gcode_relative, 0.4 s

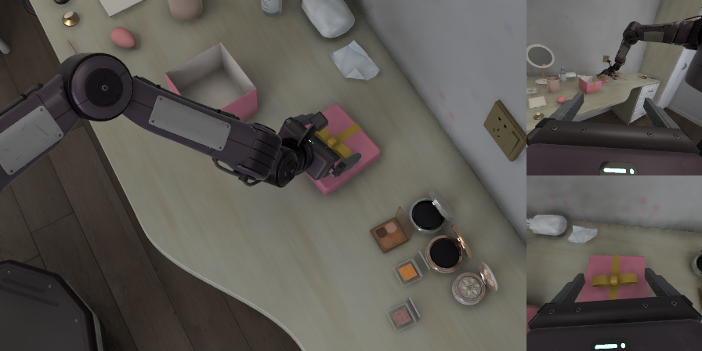R 544 -684 69, 68 -35 -65, -47 -89 0, 110. L 366 101 273, 9 -99 -7, -99 -10 10, 110. Camera -102 -771 1374, 38 13 -92, 29 -96 -2

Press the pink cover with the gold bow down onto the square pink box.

T1 G91 G1 X1.7 Y-0.8 Z-18.1
